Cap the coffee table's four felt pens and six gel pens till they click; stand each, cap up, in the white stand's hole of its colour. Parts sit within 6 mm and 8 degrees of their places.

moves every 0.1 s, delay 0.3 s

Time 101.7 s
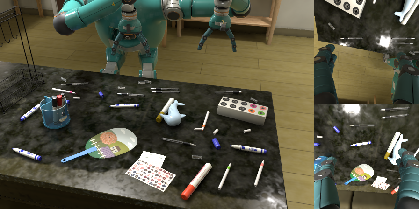C535 R477638554500600500600500495126t500425646i512574647m488574647e410612564 L570640571500600500400500505126t500575645i512426647m488426647e604615628

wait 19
B500502497
B499507487
B497513475
B496519463
B495525453
B495530443
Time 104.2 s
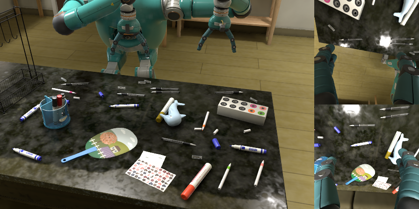C535 R475638554500600500600500491126t500425646i512574647m488574647e409612567 L568640568500600500400500509126t500575645i512426647m488426647e605615624

B495533437
B495535434
B494535433
B494534434
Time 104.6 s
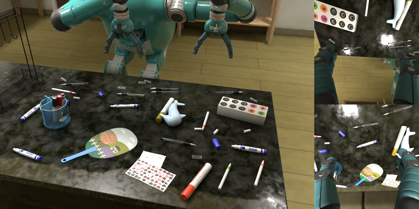C535 R467638556500600500597500475126t500425646i512574647m488574647e403612579 L561640554500600500403500525126t500575645i512426647m488426647e606615603

B495532438
B495529444
B496525452
B497520462
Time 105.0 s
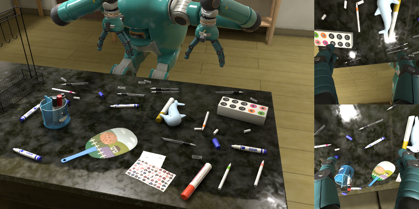C535 R458638559500600500590500457126t500425646i512574647m488574647e400612594 L549640539500600500410500543126t500575645i512426647m488426647e603615578

B498513474
B498507486
hold
hold
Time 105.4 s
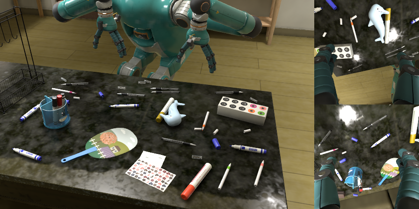C535 R452638562500600500584500446126t500425646i512574647m488574647e399612604 L541640531500600500416500554126t500575645i512426647m488426647e599615564

hold
hold
hold
R494501506e491496505 L500501501500505501500
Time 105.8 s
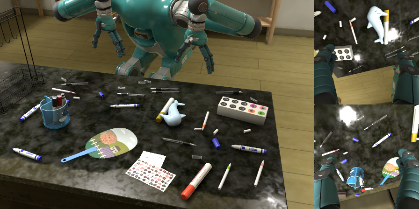C535 R452638562500600500584500446126t500425646i512574647m488574647e399612604 L540640531500600500416500554126t500575645i512426647m488426647e599615563

R486503513e479492512 L500502502501512502500e504497504
R475506523e465487523 L500502505502523503500e506494508
R466509532e455483534 L500503507502533505500e508496510
R458511539e450477546 L500504507501540507500e508503509
R455512542e452480552 L500505507500543508500e508505508
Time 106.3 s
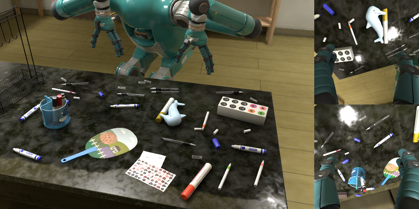C535 R448639566500600500584500446126t500425646i512574647m488574647e391608610 L540641531498600501424498564126t500575645i512426647m488426647e601614565

R457511541e459492551 L501505508499545509500e508506509
R458511540e465503550 L501506509499547510500e507508510
R461511538e470507549 L500505508498546510500e508505508
R465511535e476506548 L500505507497544511500e506506509
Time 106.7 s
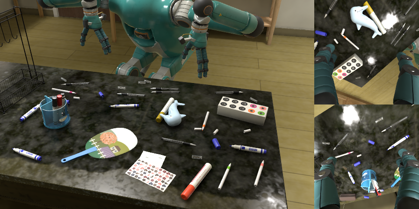C535 R430644583500600499584500446126t500425646i512574647m488574647e371602631 L540642535490599506474492596126t500575645i512426647m488426647e604615569

R474509526e484502538 L501505508495544512500e507508508
R483506516e491500525 L501506508494545513500e508508509
R492503508e496501511 L500506508493545513500e504509509
L500505508492543513500e504511507
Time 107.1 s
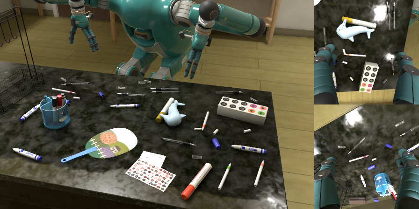C535 R415649599500600499584499446126t500425646i512574647m488574647e360604651 L540645538480597513541497591126t500575645i512426647m488426647e607619573

L500505508491543514500e505508508
L501506508490544515500e504510508
L501506508489543516500e503512507
L500505507488541516500e505508510
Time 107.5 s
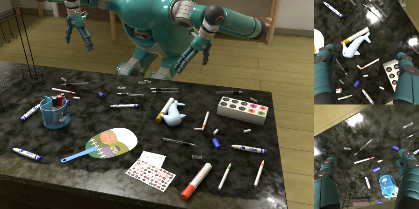C535 R411650602500600500584500446126t500425646i512574647m488574647e359604654 L540647542471594518587518547126t500575645i512426647m488426647e609622576

L500505507488538515500e503511507
L500504506489534514500e503508507
L500505505492525511500e502502505
L500501503495515507500e503498505
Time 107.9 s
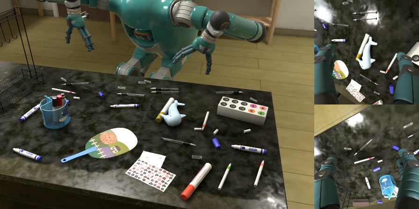C535 R412650602500600500584500446126t500425646i512574647m488574647e359603654 L540649545463590524590542484126t500575645i512426647m488426647e611627580

L501501501498507503500
hold
hold
hold
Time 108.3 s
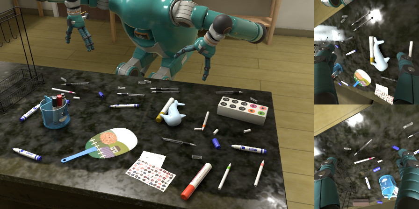C535 R412650602500600500584500446126t500425646i512574647m488574647e359604654 L540650547458587527573550453126t500575645i512426647m488426647e612628582

hold
L499501499500499500500
L499502495501497500500
L499503491501495500500e497505496
L499505488502493500500e496509495
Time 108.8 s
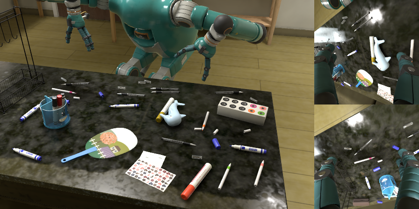C535 R412650602500600500584500446126t500425646i512574647m488574647e359604654 L540650547458587527573550453126t500575645i512426647m488426647e612628582

L498507485503492500500e495510493
L497509481504490499500e493510490
L497510478504488499500e492511489
L497511475505487499500e491511488
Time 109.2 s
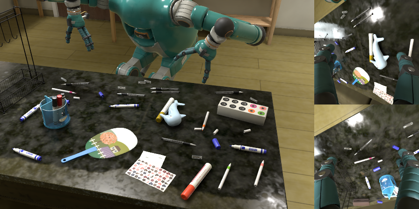C535 R412650602500600500584500446126t500425646i512574647m488574647e359604654 L539653542456586526577552462126t500575645i512426647m488426647e610631579

L496514473506485499500e489511486
L495515471506484498500e487513485
L494517470507483497500e485513483
L493518468507483496500e484511482
